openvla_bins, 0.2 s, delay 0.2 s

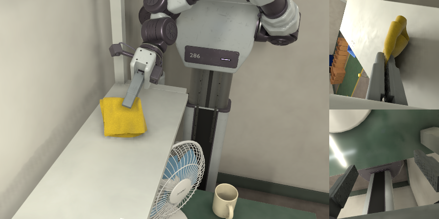R -43 239 1138, -3 82 57, -97 -16 17, 104. L -91 1 707, -34 88 -33, -7 33 94, 3. Camera 919, 4 -82 -57

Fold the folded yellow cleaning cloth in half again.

128 128 128 128 128 128 255 132 128 145 143 128 128 0
